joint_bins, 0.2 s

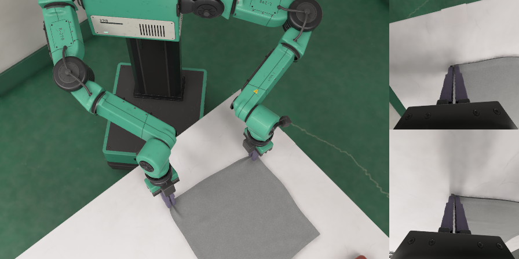R joints 72 -10 -88 56 65 -70 29, 541 138 756, 22 17 -96, -63 78 0, 3. L joints 1 86 -18 121 76 -78 -18, 377 366 755, 1 1 -100, 78 63 1, 4. Torso joints 655. Camera 917 233 2104, -41 -3 -91, -9 100 1

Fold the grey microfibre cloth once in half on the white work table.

128 129 128 129 127 128 129 4 129 127 128 128 128 126 128 5 128
